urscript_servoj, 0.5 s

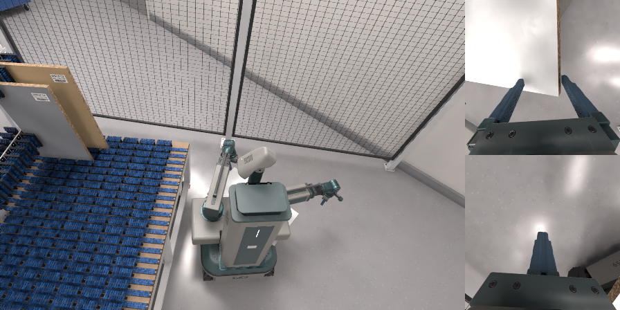R joints 79 15 35 0 -88 -124, 140 -620 258, 1 -3 -100, -70 71 -3, 0. L joints -17 31 31 20 -104 -26, 413 -23 280, -34 -25 -91, 64 65 -42, 80. Torso joints 7. Camera -801 306 2076, 60 -14 -79, -10 -99 10
servoj([1.3743, 0.015, 0.035, 0.0018, -1.5390, -2.1566]) # right
rq_move(255) # right
servoj([-0.2920, 0.031, 0.031, 0.3575, -1.8224, -0.4516]) # left
rq_move(1) # left
set_torso([0.007])

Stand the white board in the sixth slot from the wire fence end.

servoj([-0.3465, 0.038, 0.038, 0.3659, -1.8076, -0.4364]) # left
